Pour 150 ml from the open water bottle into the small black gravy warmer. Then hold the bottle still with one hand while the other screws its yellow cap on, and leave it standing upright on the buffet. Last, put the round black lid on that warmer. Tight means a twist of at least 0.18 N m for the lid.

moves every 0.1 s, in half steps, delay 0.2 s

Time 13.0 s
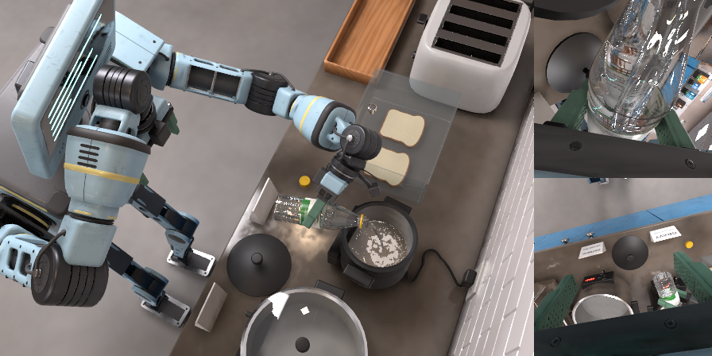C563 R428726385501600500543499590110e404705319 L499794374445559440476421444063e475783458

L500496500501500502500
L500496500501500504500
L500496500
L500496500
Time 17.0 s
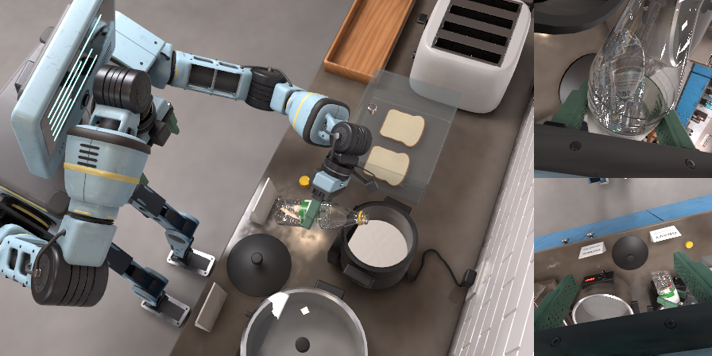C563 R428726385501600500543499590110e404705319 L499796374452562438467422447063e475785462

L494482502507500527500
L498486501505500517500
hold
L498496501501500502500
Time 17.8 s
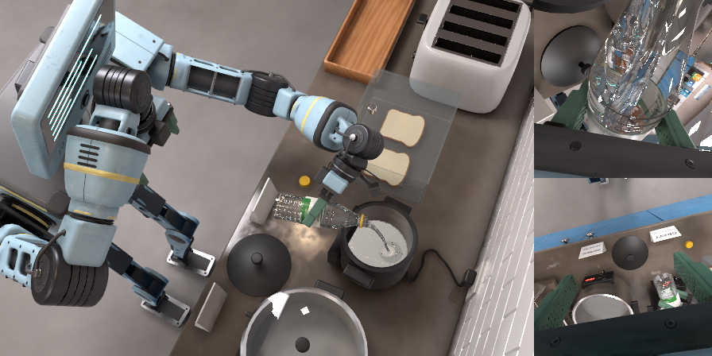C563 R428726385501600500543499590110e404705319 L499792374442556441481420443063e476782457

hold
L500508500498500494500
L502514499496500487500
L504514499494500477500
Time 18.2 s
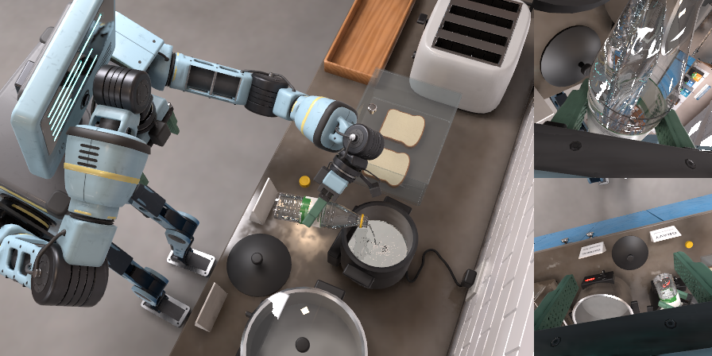C563 R428726385501600500543499590110e404705319 L499794374444558440478420444063e475783457

L506510500492500471500
L508508500492500471500
L510506497492500471500
L508504498494500477500
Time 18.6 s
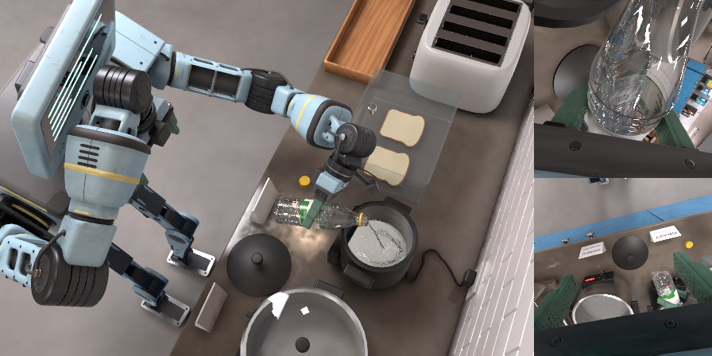C563 R428726385501600500543499590110e404705319 L500796373455564437463423448063e475785462

L506502500496500487500
hold
L500500500
L500500500500500500500
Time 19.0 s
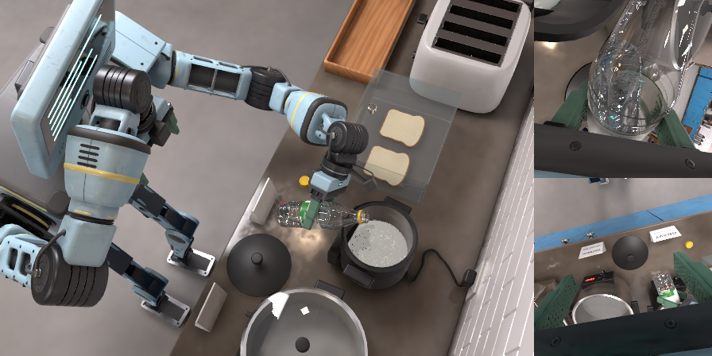C563 R428726385501600500543499590110e404705319 L501797373463567435454426450063e474786465

hold
hold
hold
hold
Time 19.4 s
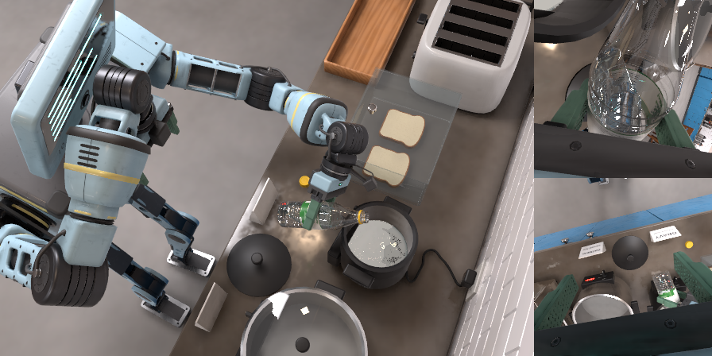C563 R428726385501600500543499590110e404705319 L501797373463567435454427450063e474786465

hold
hold
hold
hold
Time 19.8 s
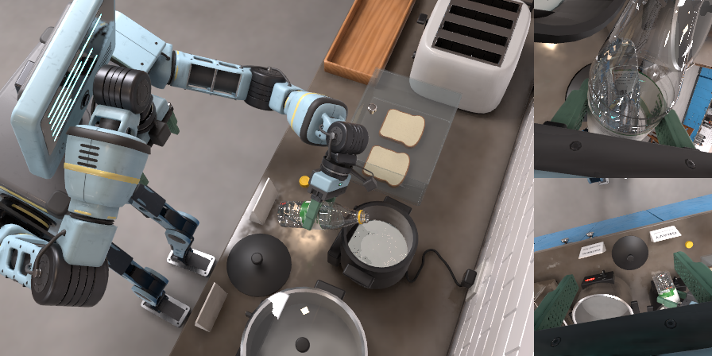C563 R428726385501600500543499590110e404705319 L501797373463567435454427450063e474786465

hold
hold
hold
L498498501
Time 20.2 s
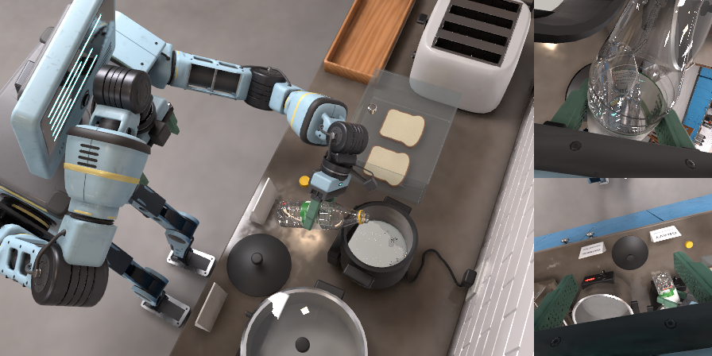C563 R428726385501600500543499590110e404705319 L501797373463567435454427450063e474786465

hold
L500498500
hold
hold
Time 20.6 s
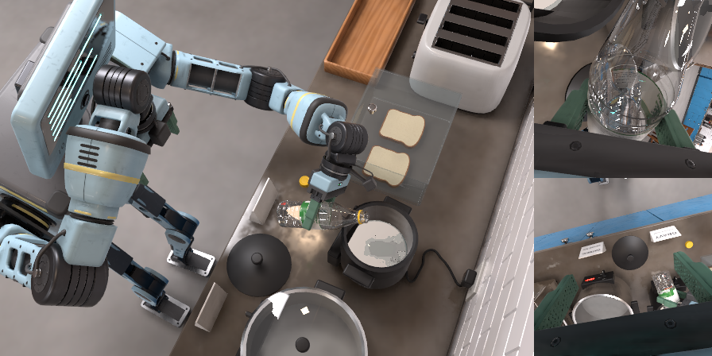C563 R428726385501600500543499590110e404705319 L501797373463567435454427450063e474786465

L502500499499500496500
L504500499498500492500
L506502500496500485500
L510502499494500479500
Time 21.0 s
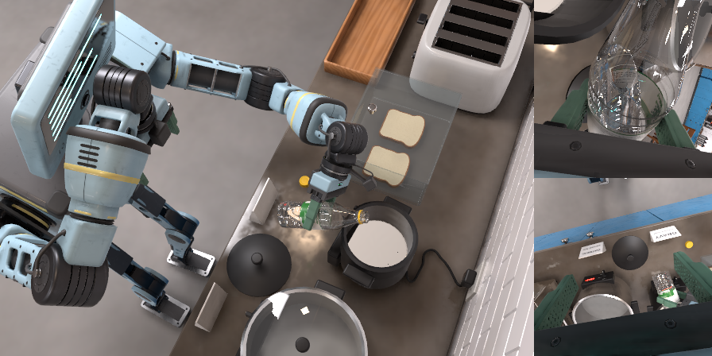C563 R428726385501600500543499590110e404705319 L502797373465567435451428451063e474787465

L509504502491502475500
L501504504489506474500
L496506507486508473500
L492506510486508473500
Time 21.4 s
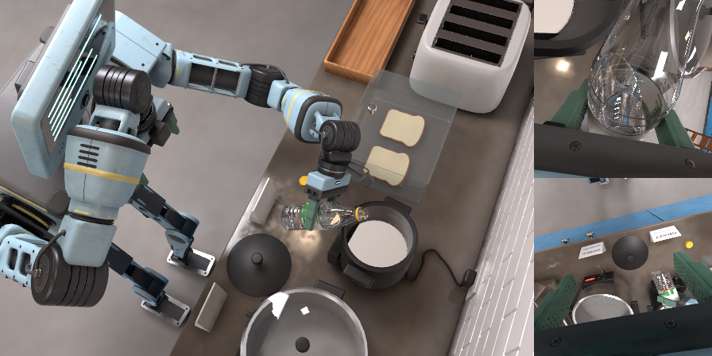C563 R428726385501600500543499590110e404705319 L503798373477568431437435457063e473789469

L491506511486510473500
L490506509486512473500
L490506509486512473500
L490506509486510473500
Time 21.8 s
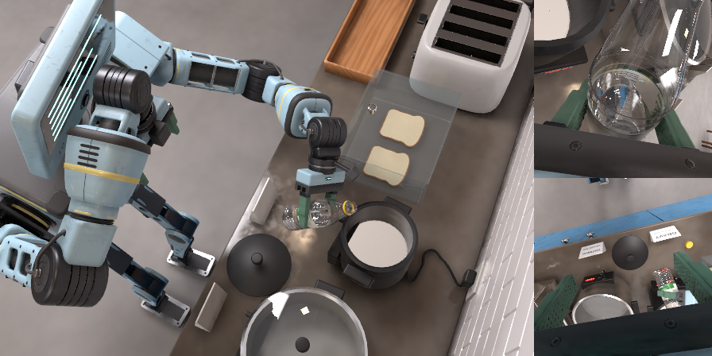C563 R428726385501600500543499590110e404705319 L501800375485565425421446469063e470793477

L489506511486510473500
L489506511486510473500
L491506511486510473500
L490506509486512473500
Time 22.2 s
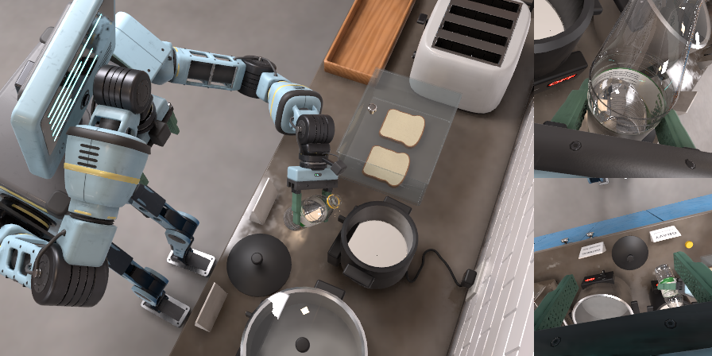C563 R428726385501600500543499590110e404705319 L499802377493558419409462481063e466798484

L488504510486512473500
L489504511486510473500
L489506511486510473500
L488508510487510475500
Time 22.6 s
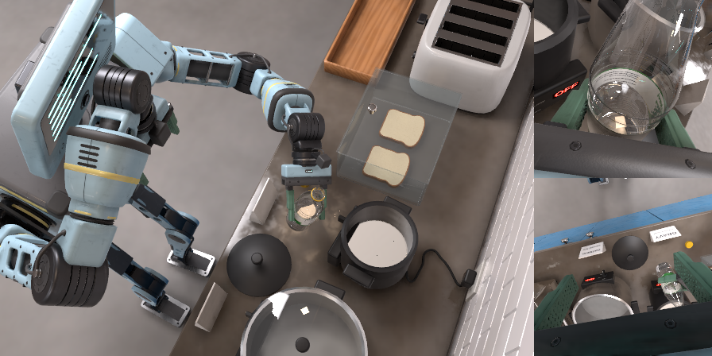C563 R428726385501600500543499590110e404705319 L496803380498549413402484493063e461801490

L489520507490510478500
L491540507491508484500
L495554505495504491500
L499562502
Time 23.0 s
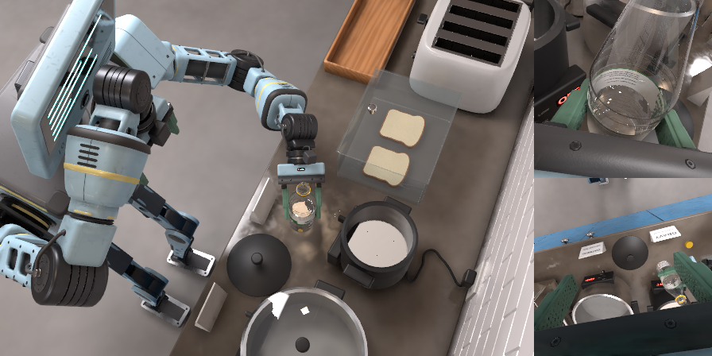C563 R428726385501600500543499590110e404705319 L494808381499543410400498500063e456806494

L500554500499500498500
L498538501
L500520500
hold
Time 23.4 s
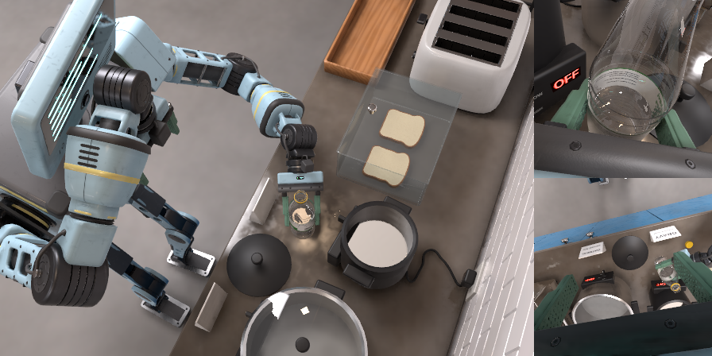C563 R428726385501600500543499590110e404705319 L494820381499542409400500501063e452810495

hold
hold
L501502502
L501506502
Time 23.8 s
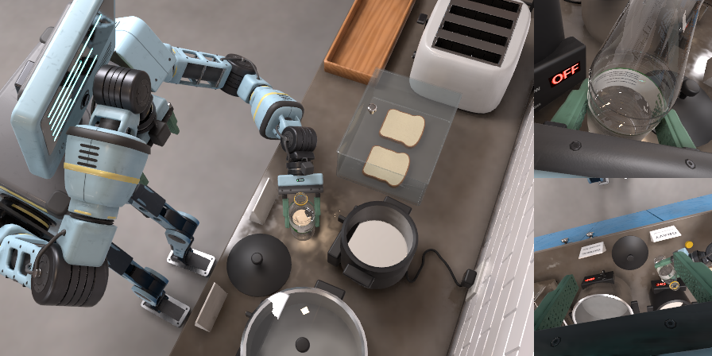C563 R428726385501600500543499590110e404705319 L494821381499542409400500501063e452810495

L500510500
L500498500
hold
hold
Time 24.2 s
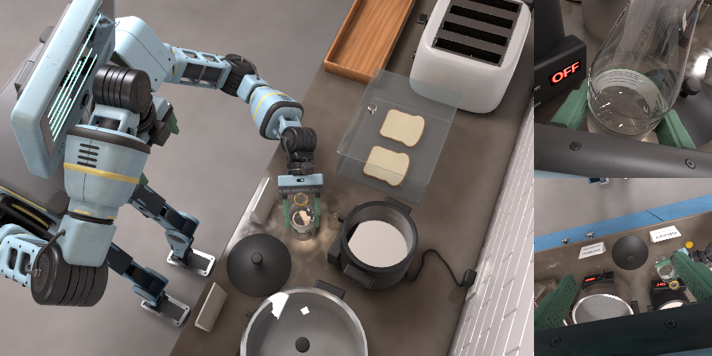C563 R428726385501600500543499590110e404705319 L494821381499542409400500501063e451810495

hold
hold
hold
L500500500500500500528
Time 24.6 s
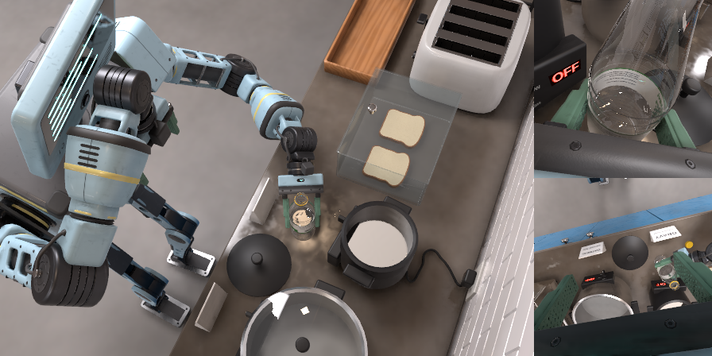C563 R428726385501600500543499590110e404705319 L494821381499542409400500501063e452810495

hold
hold
hold
hold
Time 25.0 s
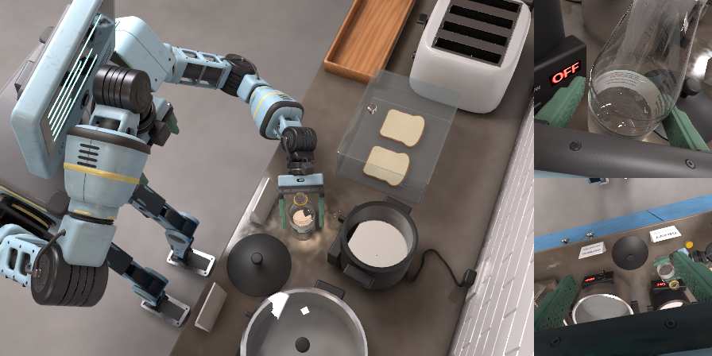C563 R428726385501600500543499590110e404705319 L494821381499542409400500501091e452810495

hold
R501510498504504501500 L500494515
R502520493507510502500e489504476 L499484534
R503532487511518501500e480502464 L500474554
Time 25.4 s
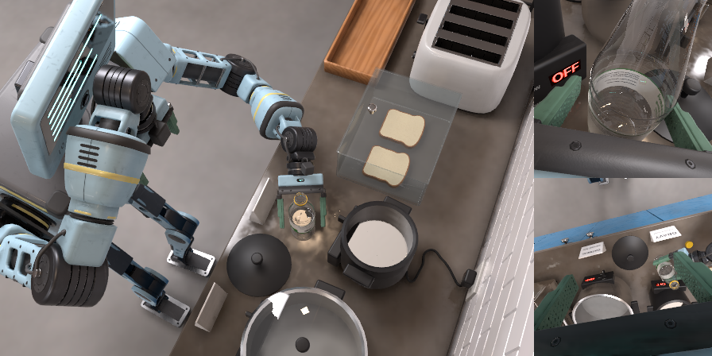C563 R428727385500600502544498590110e404705318 L494821383499542409400500501091e451810496

R502542485515522502500e480516451 L500468566500500500503
R505552482519526503500 L499468565501494504500
R507556479521530502500 L502472553503488510494
R507558479521530502500 L505480534506480513500
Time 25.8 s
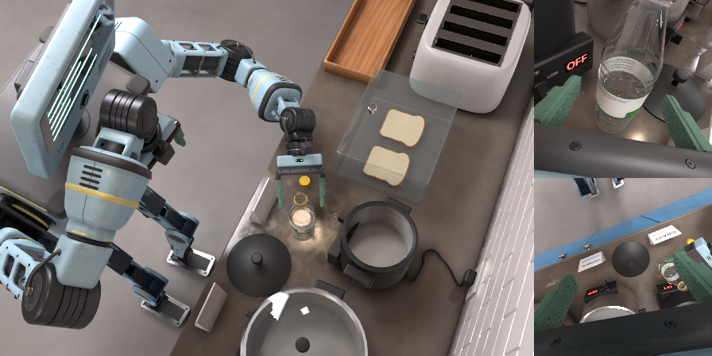C563 R429738381500599515560488579110e400709308 L494814397502543410400498497094e449804507

R507558479521530502500 L505488517507472517489
R509558479521530502500 L505494509507470519500
R509558479521530502500e470550444 L505494509508470521496
R509556479521530502500e467546449 L507492509508470521500
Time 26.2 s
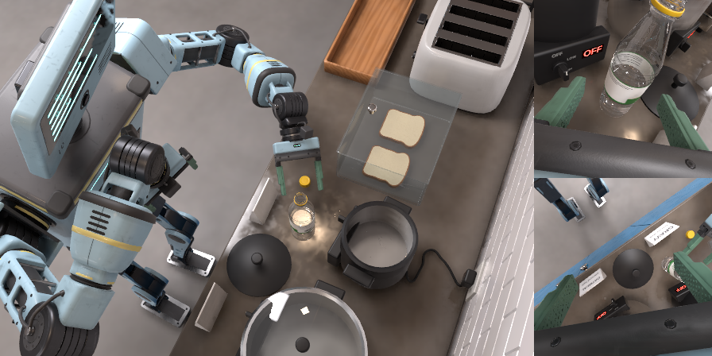C563 R431749377503596529575479563110e396721295 L495812401512548413403487479083e448799514

R509556481521530502500e467546455 L505494509509470518496
R514556482522530504500 L505496511509470518500
R517552485521530502500 L505492511507470519497
R522554488519530503500 L503494510508470521500
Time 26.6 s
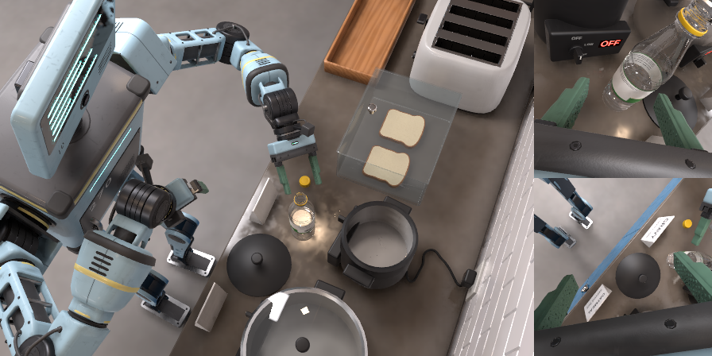C563 R433762373509590543588472539110e389731285 L496810404524556421413476456075e449798514

R525552491521528502500 L503494510508470521496
R529550492521528502500 L503494512507470519500
R532548495521530502500 L503494512509470518496
R537546500521532502500 L503492512510470520500
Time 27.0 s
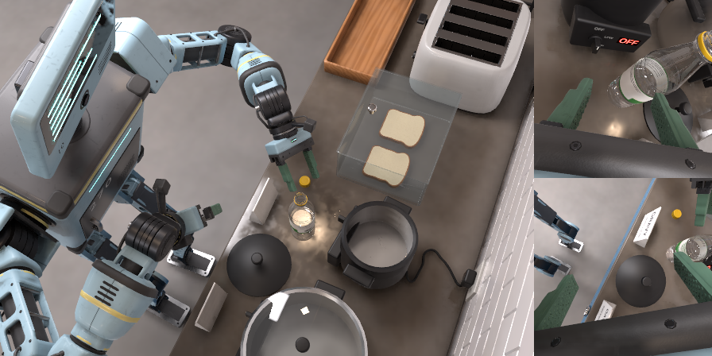C563 R439773370518582554594470514110e384742280 L497809406532565431430467437068e451799511

R540548501521530502497e492532494 L503494512508470521496
R545546504521530502500 L501496510508470521500
R547544506521530502500 L501496512509470518500
R550542509521530502500 L501498512509470518500
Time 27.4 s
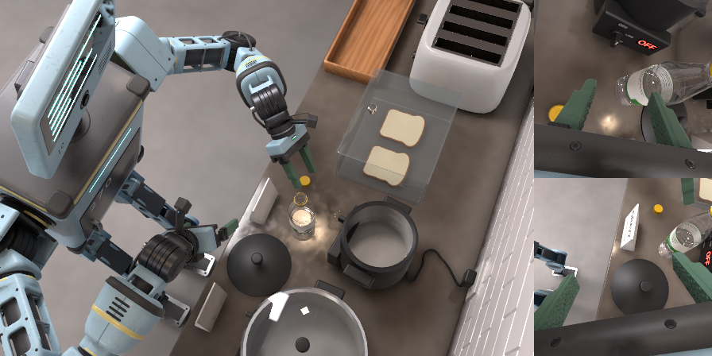C563 R449785371531572562595473483107e382750278 L498807409537575445455463419060e454800506

R553542512519530503497 L499502513510470520496
R556542514519530503507 L499508513508470521500
R556542514521530502500 L501514512507470519500
R557540511521532502500 L499522513509470518500
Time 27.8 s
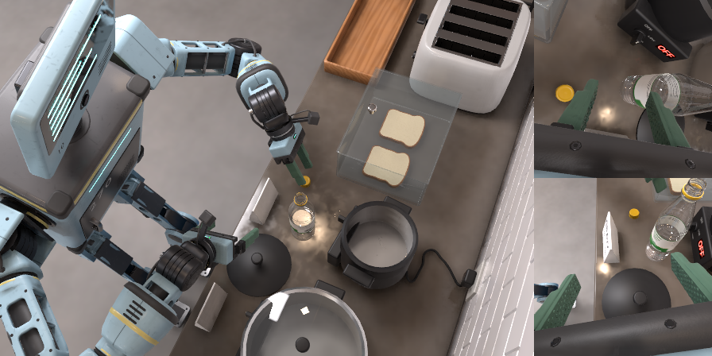C563 R460793373542564564590479461104e385758280 L498808411536583457478463410056e458800500

R557540509521532502497 L499526513510470520500
R555540512521530502507 L497528513508470521500
R555540512521530500500 L497528513507470519500e512490492
R550536509517528502500 L497528513509470518500e519472503
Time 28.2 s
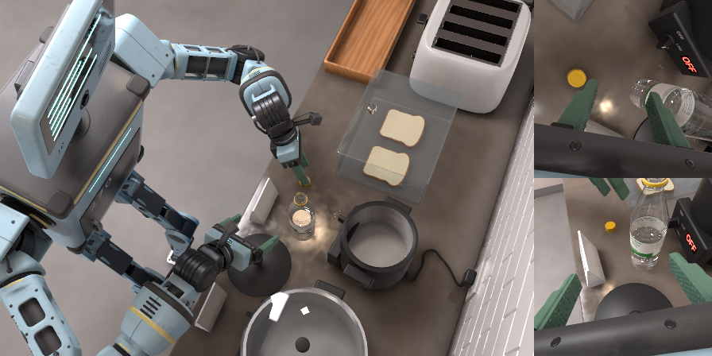C563 R474803376557553562577491437101e390769284 L497814414531591472508468406056e459802494

R541530507515524502500 L500528515510470520500e520466505
R531520506511518501500 L499526513508470521500e517474502
R519516503506510500500 L497528513507470519500e514482498
R511506501504506499500 L497526513507470519500e514480498
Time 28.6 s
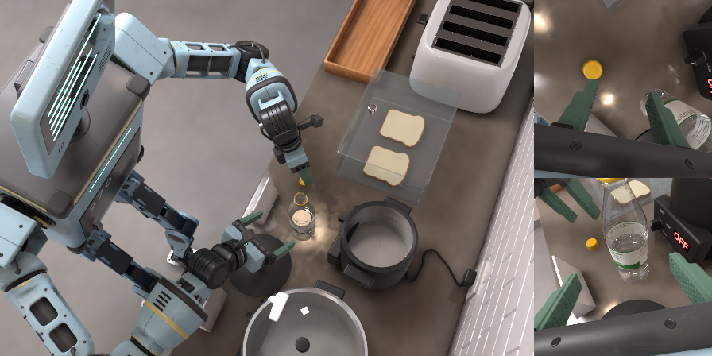C563 R481809378566548558567499425101e392781290 L497819417523596484531477408056e463796495

L497526513507470519500e514476498
L495528512507470519500e513482494
L495526512507472519500e511484495
L496522509507474519500e509488493
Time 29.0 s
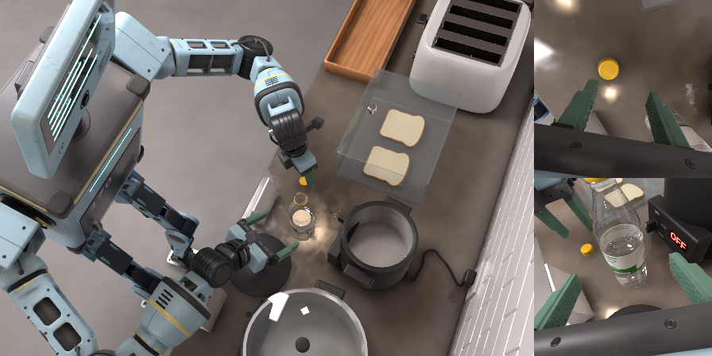C563 R483810378567547557565500424101e392783291 L497826420512599493555488417056e466792494

L498518509506478515500e509490493
L497514505505484511500e507490496
L499508504504490505500e504490499
L501502502501496502500e502494499
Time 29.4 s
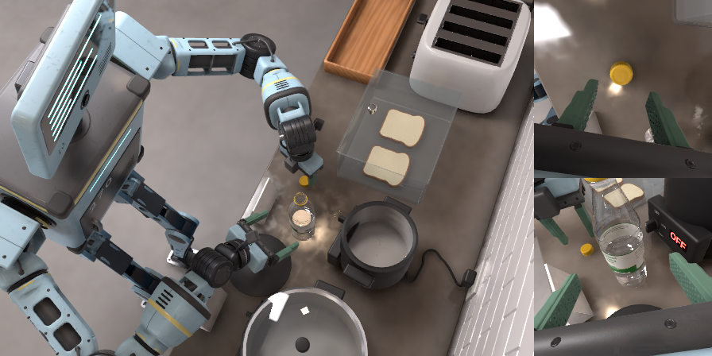C563 R483810378567547557565500424101e392784291 L496830422501600500569499427056e468789493

hold
hold
hold
R508506508 L502514501
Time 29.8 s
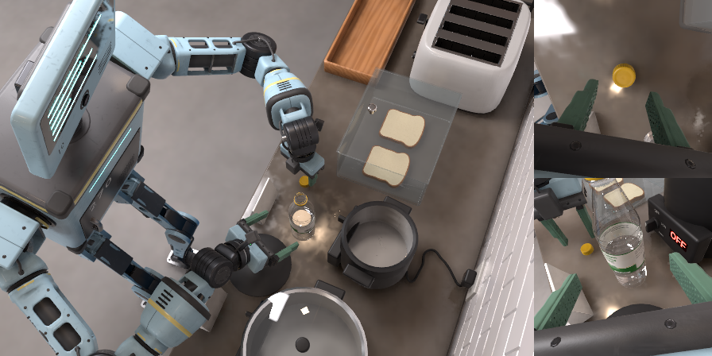C563 R483810378567547557565500424101e392783291 L496830422500600500570500429056e468788493

R519514516 L505530503
R529524523 L505540505
R537528529e532508533 L503540503
R541530534 L501536502
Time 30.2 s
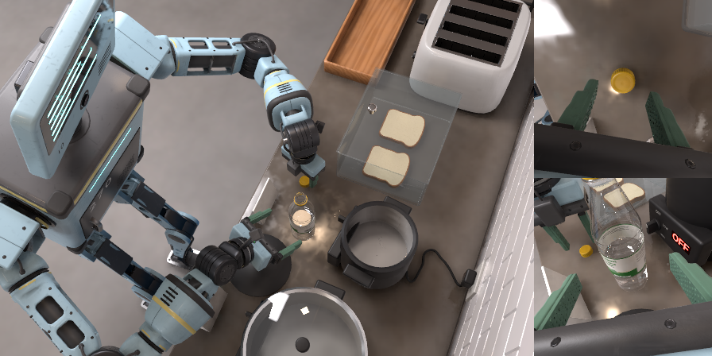C563 R487813381567547557565500424101e395785295 L497836423500600500570500429056e467790494

R541528534 L501528502
R538528533 L500514500
R535524530
R527518522
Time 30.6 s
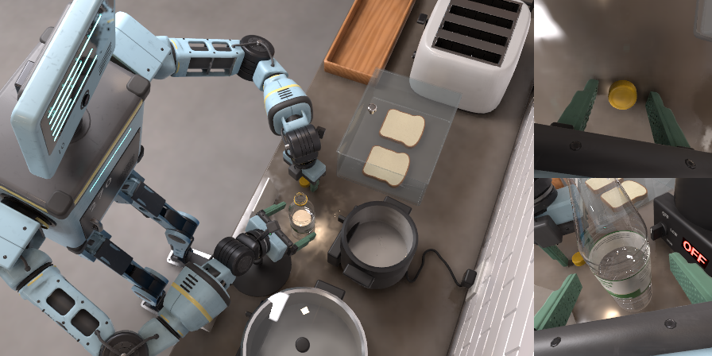C563 R496819388567547557565500424101e403787304 L497842423500600500570500429056e466792494

R516512514
R508506506
hold
R500500500
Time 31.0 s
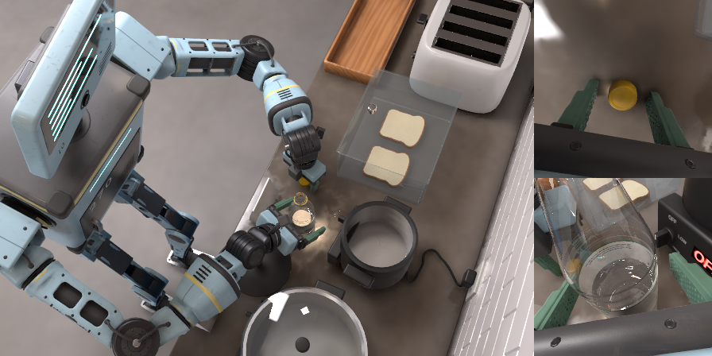C563 R500822392567547557565500424101e406788309 L497842423500600500570500429056e466792494

R500500500500500500460 L500500500500500500460
R500500500500498500460 L500500500500500500460
R500500500500500500460 L500500500500500500460
R500500500500500500460 L500500500500500500468
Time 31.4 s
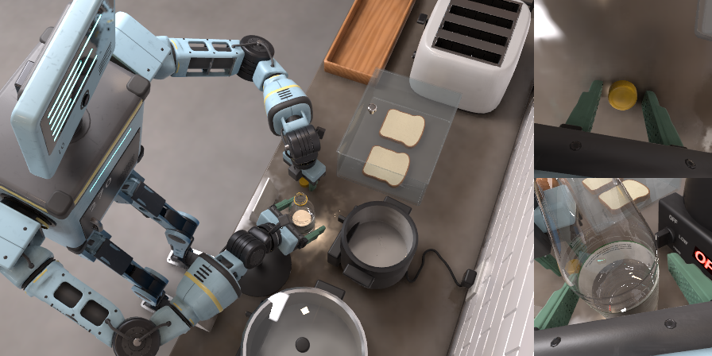C563 R500822392567547558565500424083e406788309 L497842423500600500570500429032e466792494

R500500500500500500460
R500500500500500500490
R500500500500500500490
R500500500500500500490
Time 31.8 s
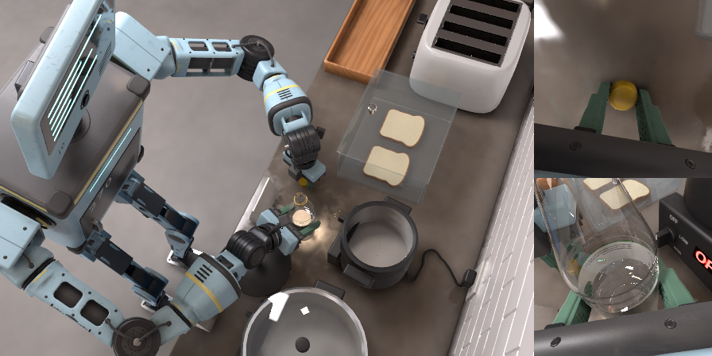C563 R500822392567547558565501424062e406788309 L497842423500600500570500429030e466792494

hold
hold
hold
hold
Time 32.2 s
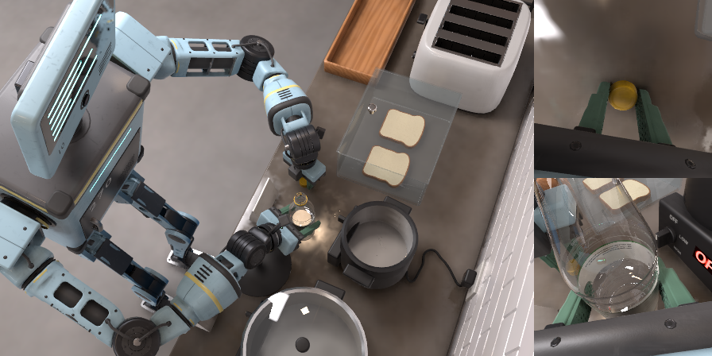C563 R500822392567547558565501424062e406788309 L497842423500600500570500429030e466792494

L498486501
L496468499
L493446498
L493430498
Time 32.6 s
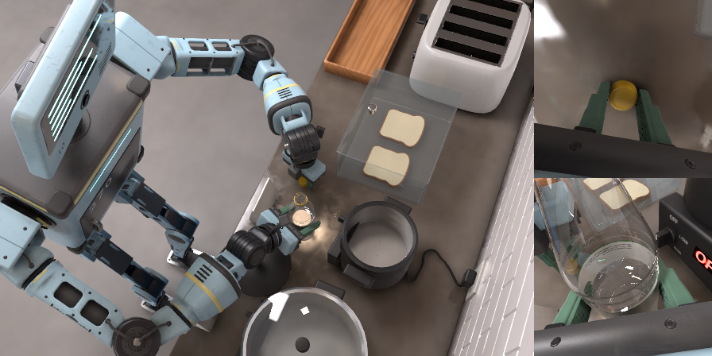C563 R500822392567547558565501424062e406788309 L496838423500600500570500429030e467791494

L491416498e524448504
L491406496500502500500e531422506
L491402496e528414505
L491402496501502502500e523414502
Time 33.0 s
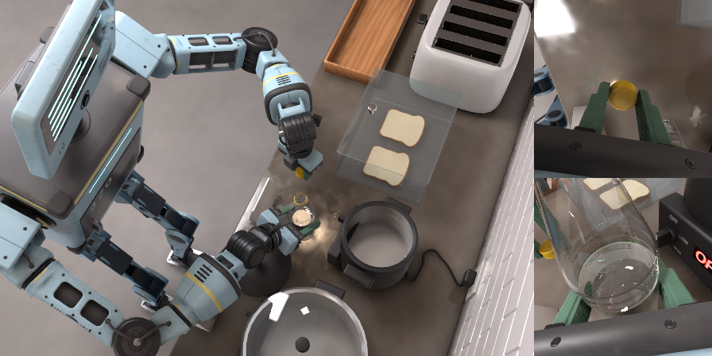C563 R500822392567547558565501424062e406788309 L494818422501600500569499428030e471780495

L490404492e522414496
L492406486501502502500e518418491
L496416472501504502500e518428474
L500426454498504501500e517436458
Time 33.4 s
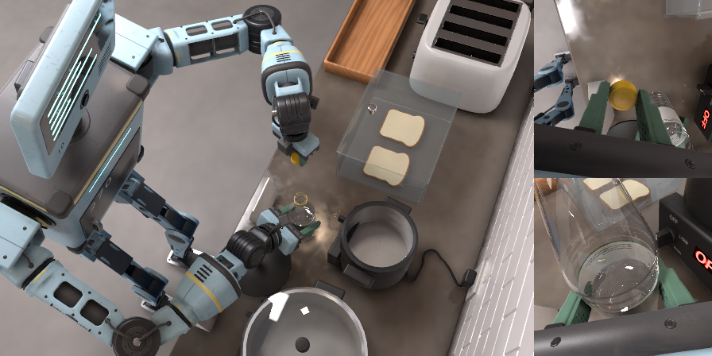C563 R500822392567547558565501424062e406788309 L492799421500600500569500427030e476762494

L503442437500504500500e517440441
L508450423500506500500e517448425
L507464413498506501500e512452422
L505478414498504499500e507462421
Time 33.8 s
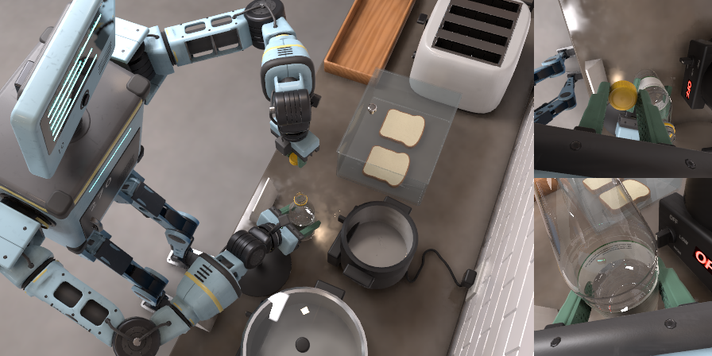C563 R500822392567547558565501424062e406788309 L493785408500600501566501425030e480748481

L502494425499504498500
L498512438
L496514455
L496510470
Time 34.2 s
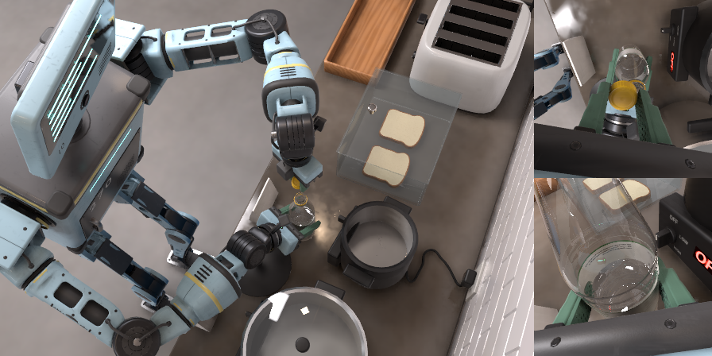C563 R500822392567547558565501424062e406788309 L494784391500600500564500423030e481744466

L498506486
hold
L500500500
hold
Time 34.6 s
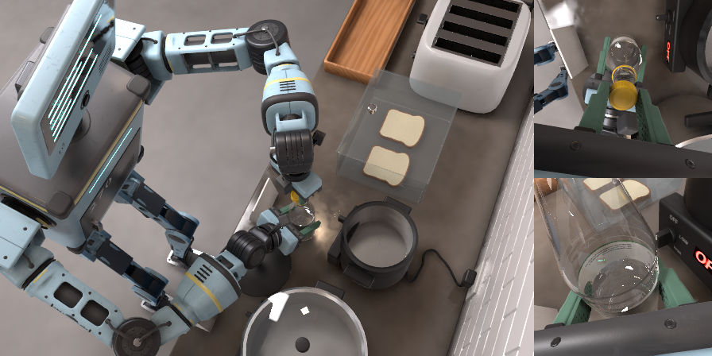C563 R500822392567547558565501424062e406788309 L493785387500600500564500423030e481744462

L500502500
L502504501
L505506505
L506508507
